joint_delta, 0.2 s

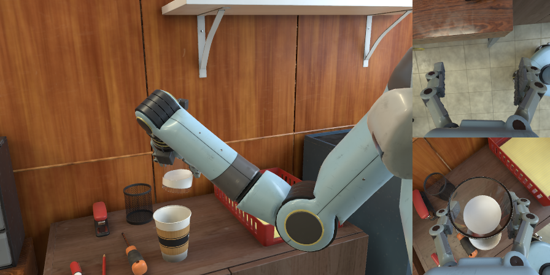R joints 31 -2 96 -46 -104 -117, 546 -386 214, 21 -67 -71, -98 -18 -11, 77. L joints 31 17 87 35 -98 133, 579 281 141, 30 -32 -90, -78 -62 -4, 104. Torso joints 499. Camera 155 296 489, 41 -88 -25, -91 -42 -3

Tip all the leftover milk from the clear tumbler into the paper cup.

R564452396469476612478 L500500500501500500500
